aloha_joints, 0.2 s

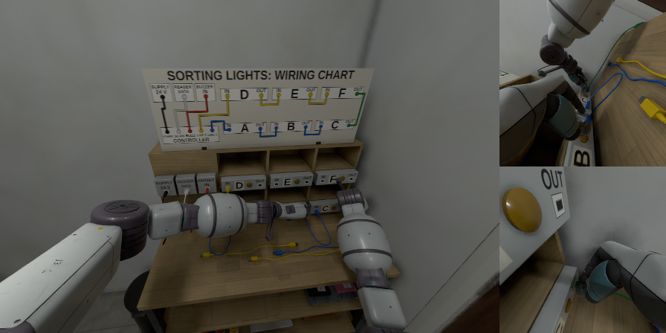R joints 45 14 5 77 -18 -73 87, 869 -489 58, 53 9 -84, 10 -99 -4, 0, tips 21 46 152, 24 72 154, 9 56 78. L joints 86 16 -100 75 18 -2 22, 804 -231 79, 61 -34 -72, 5 92 -40, 11, tips 22 -36 153, 24 -80 155, 9 -55 93. Torso joints 540. Base. Head 0 29. Camera 155 0 695, 88 0 -48, 0 -100 0
[1.494, 0.281, -1.750, 1.313, 0.308, -0.031, 0.387, 0.09, 0.022, -0.036, 0.153, 0.024, -0.080, 0.155, 0.009, -0.055, 0.093, 0.780, 0.240, 0.085, 1.342, -0.322, -1.275, 1.520, 0.00, 0.021, 0.046, 0.152, 0.024, 0.072, 0.154, 0.009, 0.056, 0.078, 0.540, 0.000, 0.000, 0.000, -0.001, 0.501]

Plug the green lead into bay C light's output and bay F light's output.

[1.495, 0.279, -1.752, 1.308, 0.309, -0.027, 0.388, 0.09, 0.022, -0.036, 0.153, 0.023, -0.079, 0.155, 0.009, -0.055, 0.093, 0.788, 0.238, 0.082, 1.326, -0.322, -1.267, 1.523, 0.00, 0.027, 0.073, 0.141, 0.030, 0.044, 0.142, 0.009, 0.056, 0.078, 0.539, 0.000, 0.000, 0.000, -0.001, 0.501]
